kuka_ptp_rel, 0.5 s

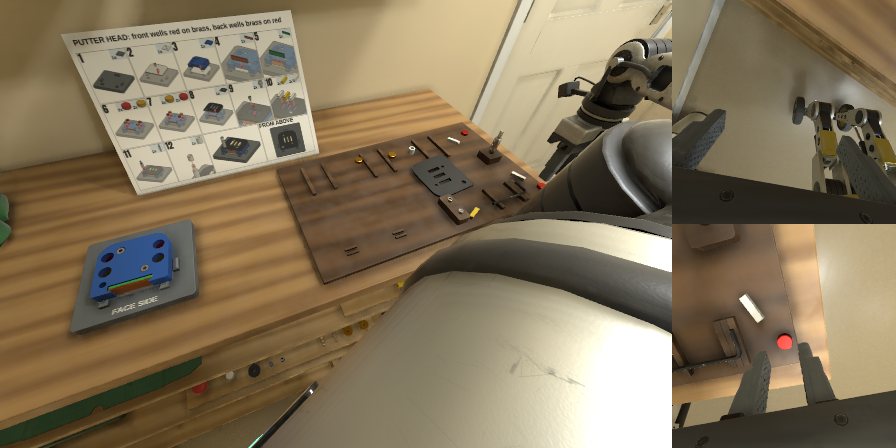R joints 98 124 -101 81 -93 85 -21, 102 -686 56, 0 1 -100, -36 -93 -1, 28. L joints 105 83 -81 124 -74 109 -140, 310 342 224, 0 0 -100, -7 -100 0, 110. Torso joints 414. Base. Head -44 51. Camera 95 -53 431, 46 -43 -78, -69 -72 0

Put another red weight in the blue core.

R: PTP_REL {A1 0.99, A2 -0.45, A3 -2.65, A4 -1.17, A5 -0.06, A6 -1.89, A7 -0.50}
L: PTP_REL {A1 0.10, A2 -0.10, A3 0.07, A4 -0.04, A5 0.11, A6 0.14, A7 0.10}
